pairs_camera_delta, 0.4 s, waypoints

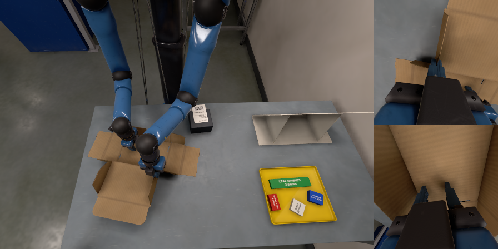R -282 108 929, -1 46 89, -18 87 -45, 45. L -134 217 751, 1 67 74, -98 -13 13, 2. Base. Camera 894, 2 -46 -89

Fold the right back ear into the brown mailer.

R: position x=-12 y=-9 z=-39 rotation rx=-0.8 ry=+0.8 rz=-0.3 grip=-6 | L: position x=-1 y=+2 z=+4 grip=-2 | base forward=+0 left=+0 turn_left=+0.0
